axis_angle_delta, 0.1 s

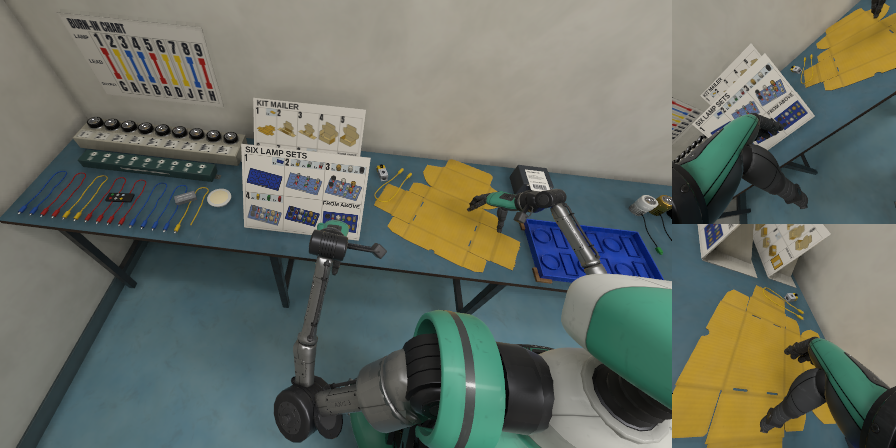R 611 -79 917, 0 0 -100, 68 74 0, 96, tips 15 -12 123, 21 106 124, 4 106 125, -13 107 122, -28 104 102. L 335 401 1039, 0 0 -100, -100 0 0, 96, tips 15 12 123, 21 -106 124, 4 -106 125, -13 -107 122, -28 -104 102. Base. Camera -78 386 1746, 58 4 -82, 13 -99 5

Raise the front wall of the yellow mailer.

right position: 0.3 0.2 -2.4; rotation: -0.32 0.01 0.95 1.6; thumb: 0.0 0.0 0.0; index: 0.0 0.0 0.0; middle: 0.0 0.0 0.0; ring: 0.0 0.0 0.0; little: 0.0 0.0 0.0
left position: 0.0 0.0 0.0
